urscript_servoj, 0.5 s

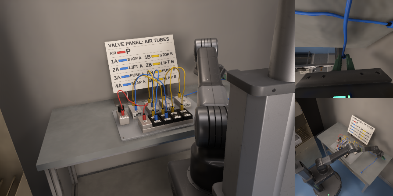R joints 17 77 35 -55 45 -98, 833 -409 68, 31 -71 -64, 91 41 0, 14. Torso joints 465. Base. Camera -451 244 523, 92 -9 -38, -13 -99 -7
servoj([0.2948, 1.3411, 0.6071, -0.9668, 0.7874, -1.7105])
rq_move(224)
set_torso([0.465])
set_base([0.000, 0.000, 0.0000])

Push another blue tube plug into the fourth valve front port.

servoj([0.3785, 1.1304, 0.5622, -0.5685, 1.0827, -2.0474])
rq_move(254)
set_base([0.000, 0.000, 0.0001])
